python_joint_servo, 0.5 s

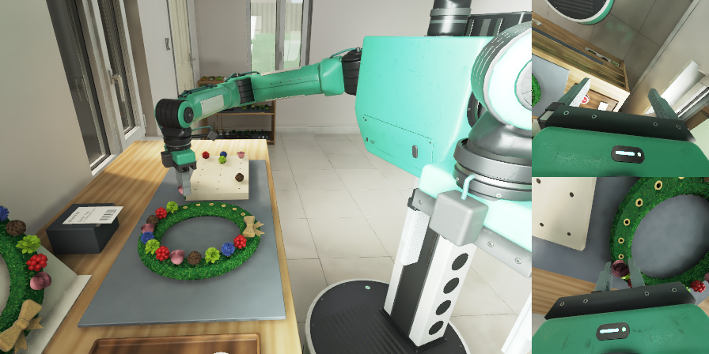R joints 75 41 -79 93 79 -91 38, 626 -224 98, -1 0 -100, -21 98 0, 29. L joints 85 82 -71 127 -82 102 -135, 417 402 252, 0 0 -100, 0 100 0, 110. Torso joints 604. Base. Camera 677 544 485, -32 -84 -43, -94 35 1
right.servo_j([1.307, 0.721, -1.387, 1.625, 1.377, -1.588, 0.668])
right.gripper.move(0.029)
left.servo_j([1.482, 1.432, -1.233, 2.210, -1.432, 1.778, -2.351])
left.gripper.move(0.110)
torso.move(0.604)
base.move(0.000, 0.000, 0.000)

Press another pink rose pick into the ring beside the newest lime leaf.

right.servo_j([1.294, 0.719, -1.391, 1.620, 1.365, -1.573, 0.666])
right.gripper.move(0.000)
